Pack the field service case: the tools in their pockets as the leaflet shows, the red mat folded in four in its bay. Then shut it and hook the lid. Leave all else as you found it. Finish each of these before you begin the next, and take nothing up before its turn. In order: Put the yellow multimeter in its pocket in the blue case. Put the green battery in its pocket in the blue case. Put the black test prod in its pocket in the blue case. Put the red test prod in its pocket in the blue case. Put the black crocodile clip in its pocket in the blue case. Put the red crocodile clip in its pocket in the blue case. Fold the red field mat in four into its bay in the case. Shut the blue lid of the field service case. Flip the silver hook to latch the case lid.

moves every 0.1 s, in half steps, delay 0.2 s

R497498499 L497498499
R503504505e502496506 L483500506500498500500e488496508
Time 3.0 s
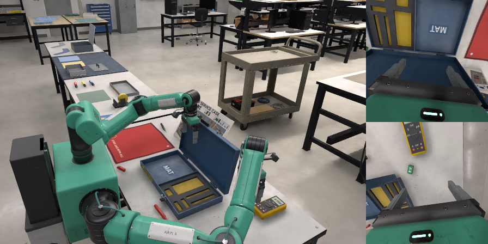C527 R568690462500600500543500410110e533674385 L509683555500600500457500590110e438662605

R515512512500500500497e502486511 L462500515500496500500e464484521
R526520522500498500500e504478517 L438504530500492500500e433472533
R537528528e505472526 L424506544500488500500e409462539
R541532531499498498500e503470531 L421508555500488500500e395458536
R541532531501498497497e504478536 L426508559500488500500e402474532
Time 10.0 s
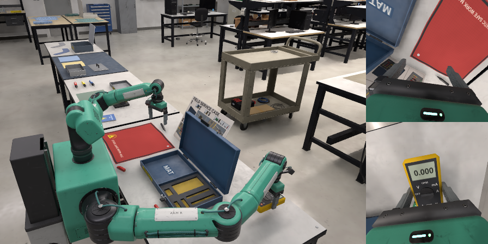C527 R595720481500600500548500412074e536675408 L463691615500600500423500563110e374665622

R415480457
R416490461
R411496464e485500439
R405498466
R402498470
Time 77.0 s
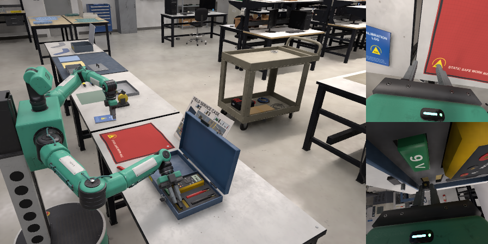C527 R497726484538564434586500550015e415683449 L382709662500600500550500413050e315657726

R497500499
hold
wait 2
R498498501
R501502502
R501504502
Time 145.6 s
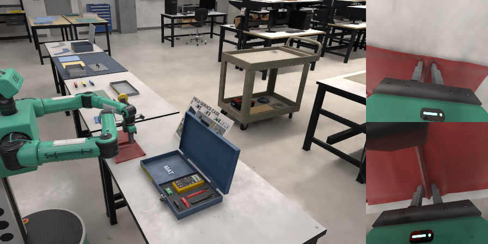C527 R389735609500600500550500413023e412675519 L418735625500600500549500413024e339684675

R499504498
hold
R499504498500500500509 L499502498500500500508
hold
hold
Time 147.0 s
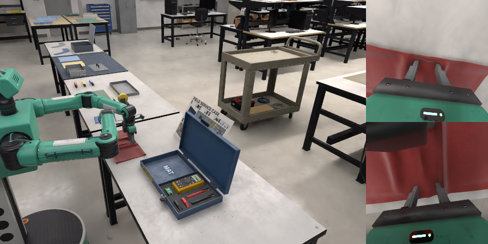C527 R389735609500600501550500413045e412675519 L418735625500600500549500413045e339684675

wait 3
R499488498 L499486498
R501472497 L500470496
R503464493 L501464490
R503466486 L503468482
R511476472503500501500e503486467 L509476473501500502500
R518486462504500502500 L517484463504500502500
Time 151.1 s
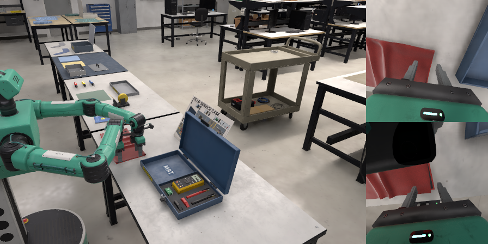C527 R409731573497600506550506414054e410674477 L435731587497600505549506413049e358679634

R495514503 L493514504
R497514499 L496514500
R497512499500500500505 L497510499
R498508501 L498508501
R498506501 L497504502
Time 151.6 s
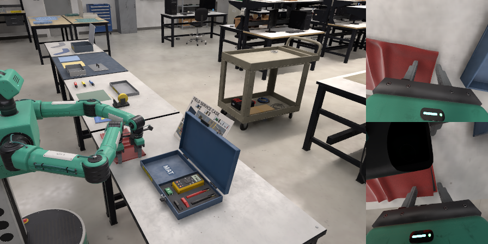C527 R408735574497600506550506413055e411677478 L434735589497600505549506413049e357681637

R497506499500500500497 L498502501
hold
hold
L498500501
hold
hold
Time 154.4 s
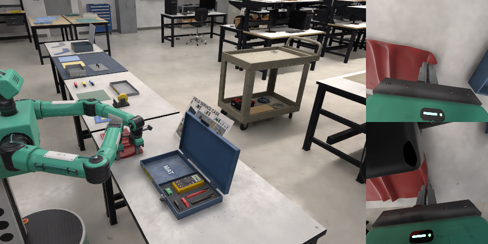C527 R407735577495599509549511414004e411678480 L432735593495599509549511413004e357681639

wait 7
R492488505496500498500e502486511 L495484503496500498500
R487472509492500495500 L491468508491500494500
R482454516488500493500 L488452515487500491500
R480444520487500494500 L486444519487500494500
R477442524491500496500 L483438525491500496500
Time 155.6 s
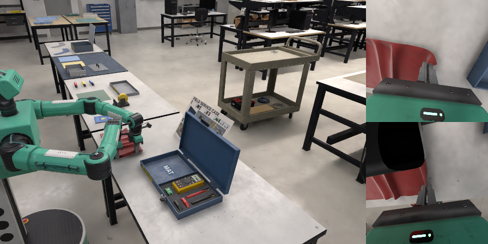C527 R405732579497600505550506413004e412675482 L431731594497600505549506413004e356680643

R472444527496498498500 L479438530496498498500
R470444531 L475442535
R469446537 L472446542
R467448538 L471448547
R468448539 L470450550500498500500
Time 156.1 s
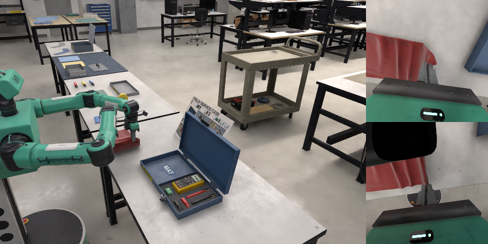C527 R399717586501600500550500414004e412666493 L426716601500600500550500413004e351674655

R467452538501498502500 L470452545
R465454539e494470546 L470454543
R465456541498498501500 L470458543e473464536
R463458543 L470460545
R461462544 L467462545e470472535
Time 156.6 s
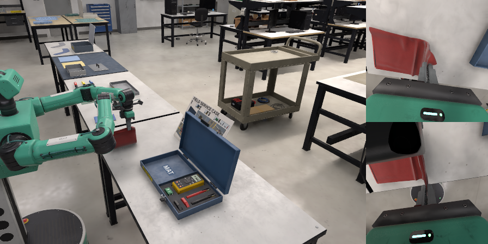C527 R391703597500600501551500414004e411658505 L418703613500600499550500414004e345668666

R461464546 L469464544e468464535
R459466547 L467464545e465458534
R459466547 L465464546
R459468547 L462466548
R460470549 L463470550
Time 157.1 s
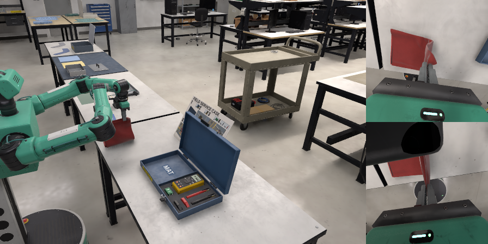C527 R381693611500600500551500414004e407650523 L408693626500600499550500414004e334657679

R463474545 L467474545e464478530
R467478538 L472476537e465466523
R476484525 L478480528
R484490515 L484488520
R491496508
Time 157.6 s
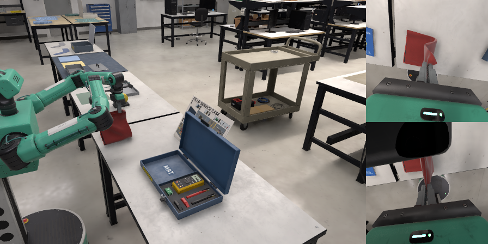C527 R373687622501600500551500414004e402646534 L400687636500600499550500414004e325652686

L499498503
hold
hold
hold
hold
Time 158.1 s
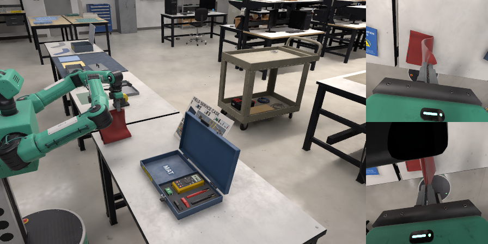C527 R372686624500600500551500414004e401645537 L398686638500600499550500414004e322651688

hold
hold
hold
hold
hold
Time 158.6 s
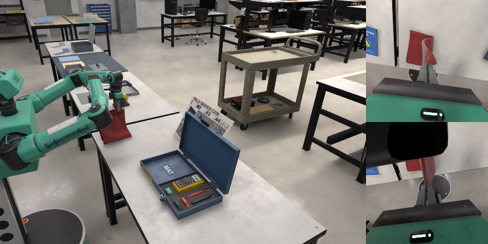C527 R371686624500600500551500414004e401645537 L398686638500600499550500414004e322651688

R498494497e501496497 L501492497e505494497
R498482497e501484497 L501482497e505482497
R498470497e502474499 L502470499e503472498
R498460497e502466499 L500460500e503464498
R498450497e502462499 L500450500e504458495
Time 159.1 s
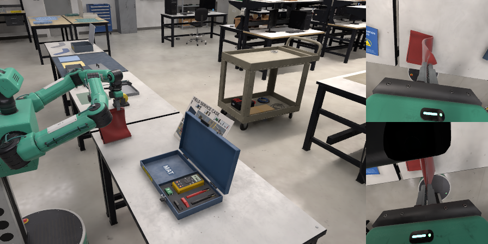C527 R371684624500600500551500414004e401643537 L398684638500600499550500414004e322649688

R498448497e500460500 L502448499e504458495
R498454497e500462500 L502452499e505460497
R498458497e502464499 L502458499e505462497
R499460498e502464499 L502458499e505462497
R498462497e502466499 L500460500e505464497
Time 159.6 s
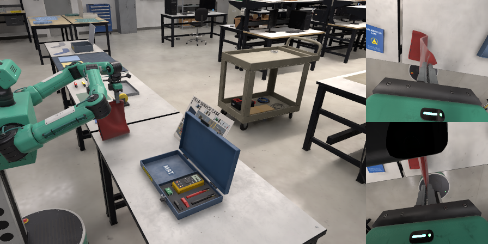C527 R371670624500600500551500414004e401630537 L398670638500600499550500414004e322635687

R498462497e502468499 L499462498e503466498
R498464497e502470499 L499464498e505466497
R498464497e503470501 L502464499e505468497
R498462497e503468501 L502462499e505466497
R498460497e502466499 L502460499e505464497
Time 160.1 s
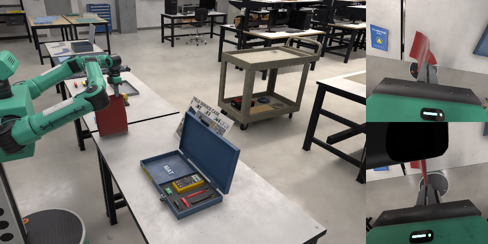C527 R371661624500600500551500414004e401622537 L398661638500600499550500414004e322627688

R498462497e502466499 L499460498e505464497
R498462497e502466499 L499460498e505464497
R498462497e502468499 L502462499e505464497
R500464496e502468499 L502464499e505466497
R500466496e503470498 L502464499e505468497
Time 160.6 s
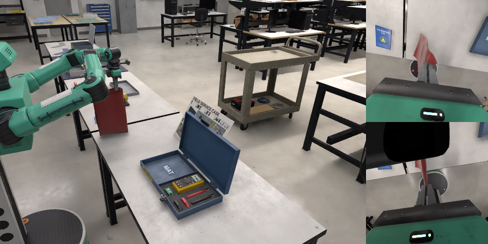C527 R371651624500600500551500414004e401611537 L398650638500600499550500414004e322617688

R498470497e504472500 L499470498e504470500
R498482497e504482500 L499482498e504478500
R498494497
L502498499
hold
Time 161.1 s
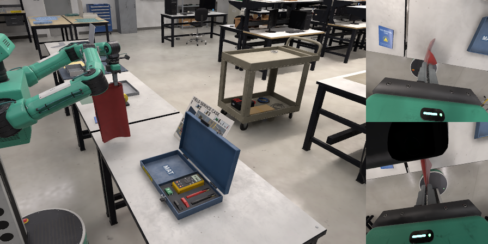C527 R371644624500600500552500414004e401603537 L398644638500600500550500414004e322608688

hold
hold
hold
hold
B500499500
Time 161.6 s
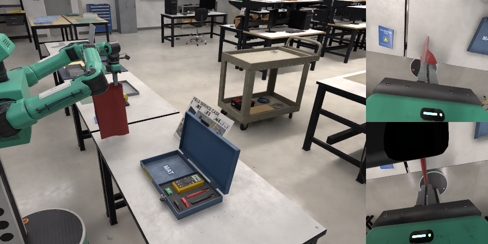C527 R372644624500600500551500414004e401603537 L398644638500600499550500414004e322608688

B504495500
B510487500
B517477501
B523469501
B528462500
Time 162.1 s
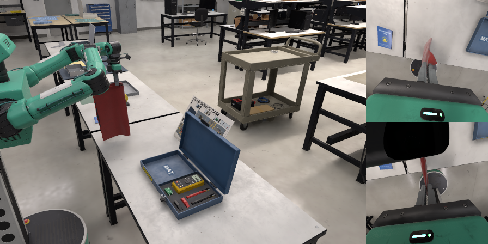C527 R375644622501600500552499414004e404603535 L401643637500600499550499414004e325608686

B532456500
B536452501
B538449502
B539447501
B539447501
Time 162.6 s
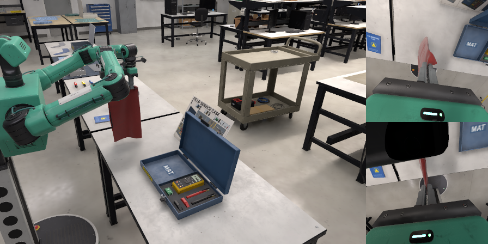C527 R401644608500600500552500414004e428603523 L427644623500600499551500414004e348608674

B538449501
B535453501
B531458500
B526464500
B521471501
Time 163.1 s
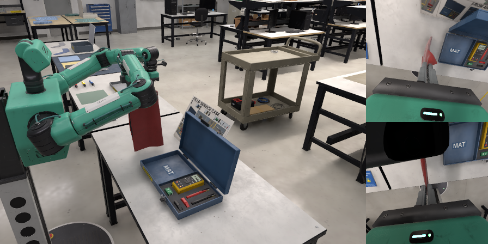C527 R431644592500600500552500415004e458603507 L458644607499600500551500414004e378608658

B515479501
B508489500
hold
hold
hold
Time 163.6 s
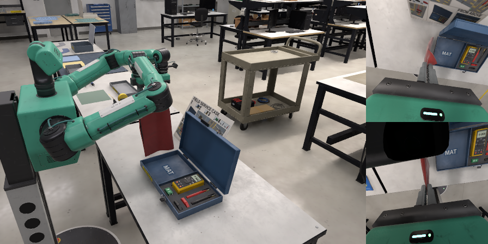C527 R444644585500600500552500415004e473603499 L471644600499600500551500414004e393608650

hold
hold
hold
hold
hold
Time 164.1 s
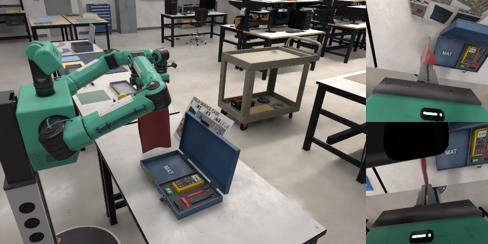C527 R443644586500600500552500415004e473603500 L470644601499600499551500414004e393608650

L496498498500500500500
hold
hold
hold
hold
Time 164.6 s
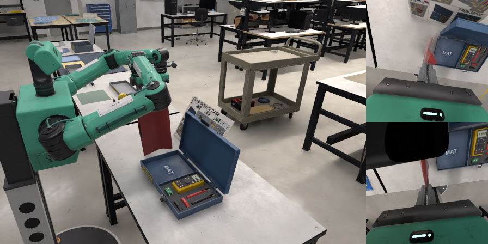C527 R443644586500600500552500415004e473603500 L469644601499600499551500414004e393608650

hold
hold
hold
hold
hold
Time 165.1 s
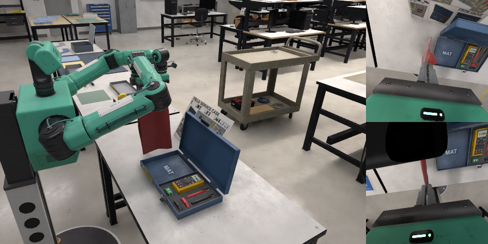C527 R443644586500600500552500415004e473603500 L469644601499600499551500414004e393608650

hold
hold
hold
hold
hold
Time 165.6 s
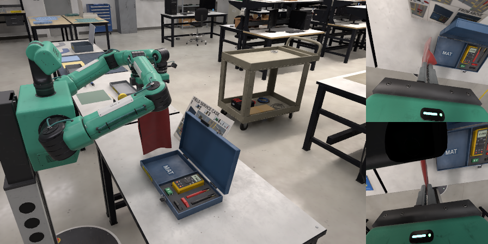C527 R443644586500600500552500415004e473603499 L469644601499600499551500414004e393608650

hold
hold
hold
hold
hold
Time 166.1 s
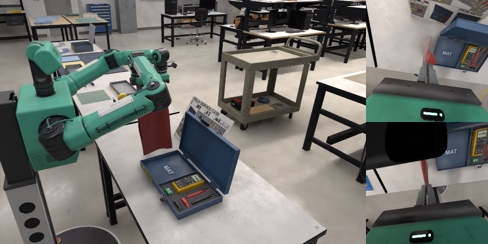C527 R443644586500600500552500415004e473603499 L469644601499600499551500414004e393608650

hold
hold
hold
hold
R501504487 L501504487
R503512475 L504510476
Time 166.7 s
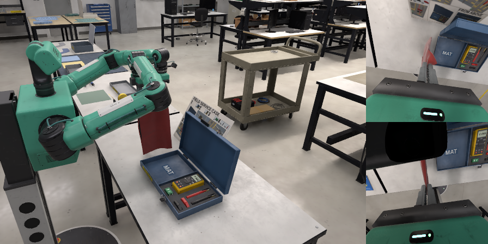C527 R443644586500600500552500415004e473603499 L469644601499600499551500414004e393608650

R508520464 L505518463
R511526457 L508522457
R510528456 L510526456
R508528457 L512530459
R509528459 L512530459
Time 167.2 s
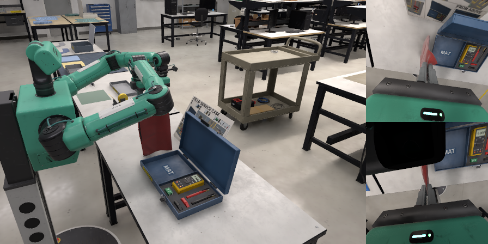C527 R445648580500600500552500415004e476605493 L471648595499600500551500414004e396609647

R512526459 L514530458
R514526458 L516530459
R515526457 L516528461
R516526459 L515528464
R516526459 L515530464
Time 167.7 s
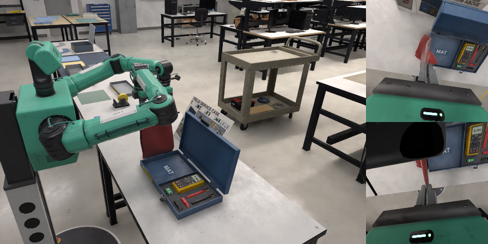C527 R449656569500600500552500415004e481611482 L475656584499600499551500414004e403613642

R517528460e508514457 L517530463
R521528463 L517528460
R523528462 L520528461
R520528461 L520526461
R521528463 L521524463
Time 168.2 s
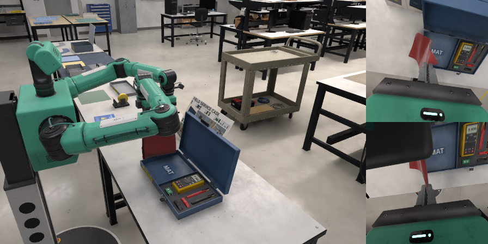C527 R454664558500600500552500415004e483615470 L480665574499600500551500414004e410616635

R522526464 L521522463
R520524464 L521522463
R520522464 L520522461
R520522464 L517520460
R520522461 L517518460
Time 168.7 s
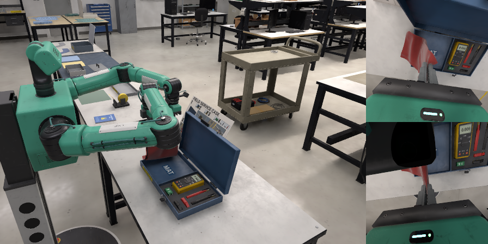C527 R461672548500600500552500415004e485621458 L487672563499600500551500414004e417620625

R520518464 L518516462
R518514469 L517514468
R514512477 L511512476
R507508486 L507508486
R501502494 L501502494499500498500
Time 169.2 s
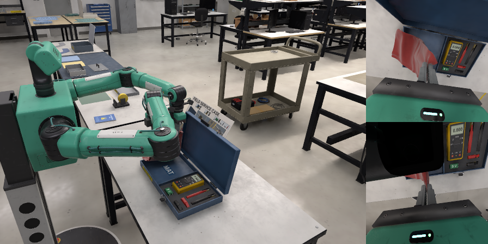C527 R467678538500600500552500415004e484625447 L493677553499600500551500414004e423623615

L497498499
hold
hold
hold
hold
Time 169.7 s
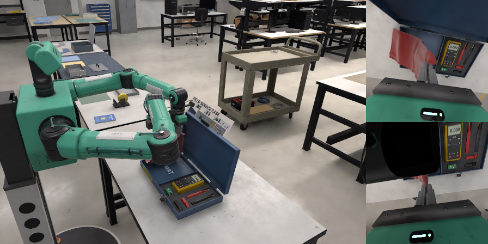C527 R468679536500600500552500415004e484626445 L494679551500600499551500414004e424624613

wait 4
R501498494 L501496497
R506496487 L504496491
R510496479e495496477 L508494483
R513496475 L510494479
R511494476 L510492479
R509492477 L509494480
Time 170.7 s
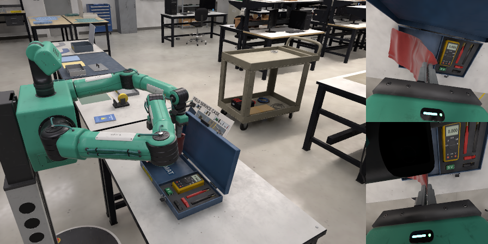C527 R470679533500600500552500415004e483626441 L495678549499600499551500414004e425624610

R512494478 L508494483
R514496477 L510496482
R514496477 L510496482
R511494481 L510496482
R506496487 L507494488
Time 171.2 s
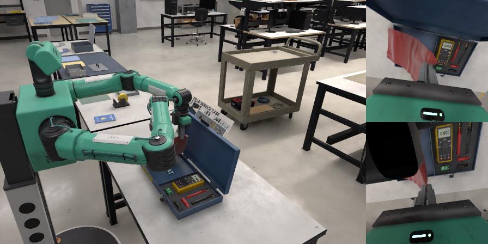C527 R474678527500600500552500415004e481626434 L499677543499600499551500414004e427623603

R502496492 L502494492
hold
R497498499 L497498499
hold
hold
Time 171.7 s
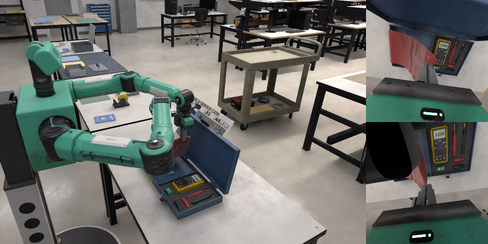C527 R477677523500600500552500415004e480626431 L501677540500600499551500414004e428623599

hold
L497498502
hold
hold
hold
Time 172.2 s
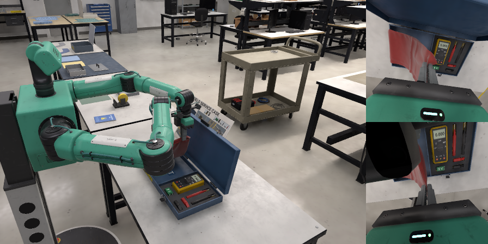C527 R477677523500600500552500415004e480626430 L501677540500600499551500414004e428623598

hold
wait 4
R501504497 L500504496
R505510492 L502512492
R507516486 L506520487
R509520485 L508522483
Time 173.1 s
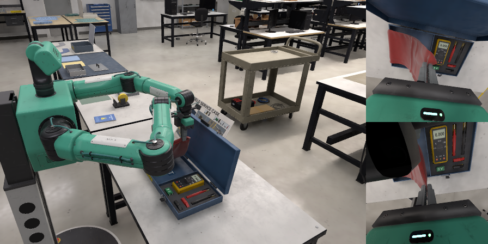C527 R477679522500600500552500415004e479627429 L502678539500600499551500414004e428624597

R508522483 L507522481
R508522483 L506524484
R508520483 L505524482
R508520483 L507522481
R511522484 L507522481
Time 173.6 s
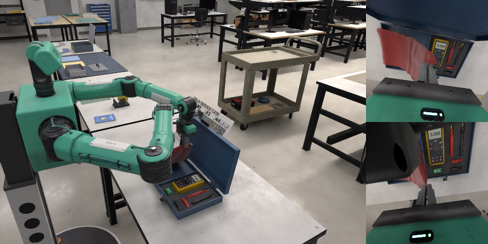C527 R480685518500600500552500415004e478630426 L504685534499600499551500414004e430628592

R511522484 L508524483
R508522483e493502485 L508524483
R504520481 L508522483
R503518482 L505518482
R502516485 L503514486
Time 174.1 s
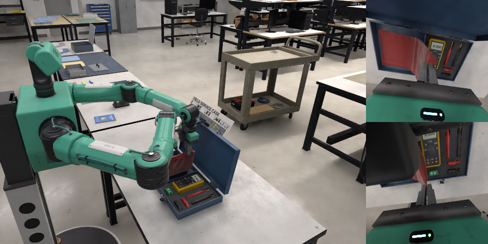C527 R484691513500600500552500415004e476632421 L507692529499600499551500414004e431632584

R504514491 L501510490
R502508496 L501506494
R499502498
hold
R497498499
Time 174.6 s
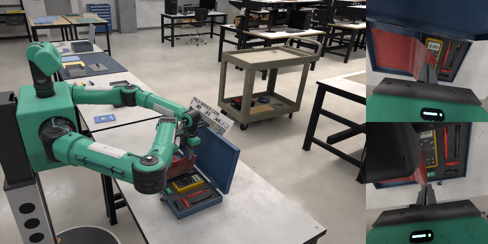C527 R485695510500600500552500415004e475634418 L509695526500600499551500414004e431635578

hold
hold
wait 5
R492502510 L492502510
R487506518 L487504520
R482512531 L481508533
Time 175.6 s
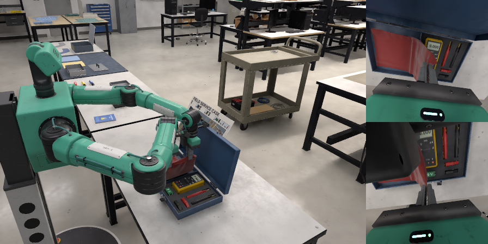C527 R485695509500600500552500415004e475634418 L509695526500600499551500414004e431635579

R475516539 L478512540
R475516542 L475514539
R478512540499500498500 L474514538
R476510537495502496500 L476512537494500499500
R473508536491502494500 L476510537490500495500
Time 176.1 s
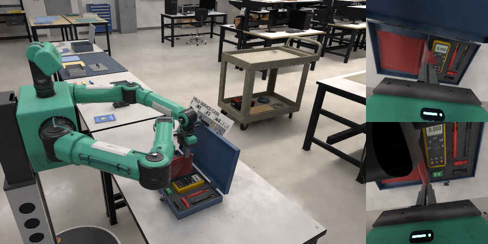C527 R480699518500600500552500415004e478635425 L505698534500600499551499414004e430636591

R474506541488500493500 L475508539486500493500
R475506542487498491500 L475506539485500491500
R477506538485500491500 L473506536485500491500
R478504533485500491500 L474508533485500491500
R480506532485500491500 L477512531483500492500
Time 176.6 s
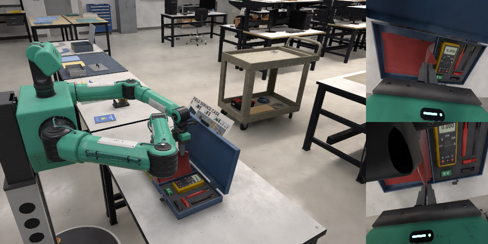C527 R474702528505599491552490415004e483636442 L499702544505599490551489414004e425638610

R480512532484500489500 L478514533483500492500
R480518532484500489500 L480516532482500490500
R480520532484500489500 L481520529482500490500
R480522532484500489500 L482522528484500489500
R480524532484500489500 L482524528484500489500e463530545
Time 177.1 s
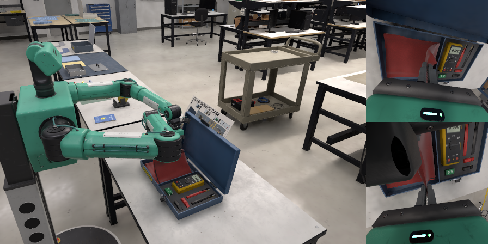C527 R469705537514596476550472418004e486636462 L493705553514596475549472417003e416644628

R479526530484500489500 L484524527482500490500
R480526527484500489500e488494581 L484526527482500490500
R481528526485500491500e483480585 L482528524485500491500
R482526528485500491500e478480585 L482528524485500491500
R482528524485500491500e475488583 L482530521484500489500
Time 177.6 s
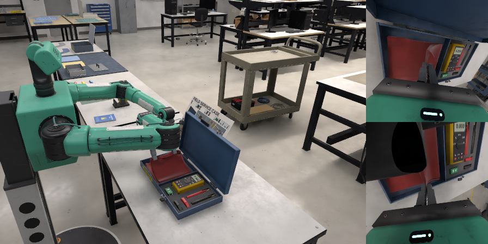C527 R464712545524589462546455423004e484637483 L489713560522589460545454423003e405653641

R482532521485500491500 L484532520484500489500
R486532519485500491500 L486530516485500491500
R487532518487498491500 L488530515487500494500
R489530516490498492500 L488528515490498495500
R490526514491500494500 L489524512491498494500
